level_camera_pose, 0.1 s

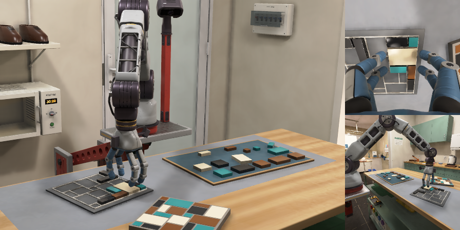R -127 518 1358, 0 100 0, 74 0 -67, 65, tips 18 -40 147, 18 41 147, -18 41 147, -18 -41 147. Camera 570, 1 23 97, 100 -2 0
R468630590500600500574500433065t500500500i500500500m500500500r500500500

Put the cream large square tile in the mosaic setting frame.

R471624592500600500579500438060t500501500i500499500m500499500r500501500
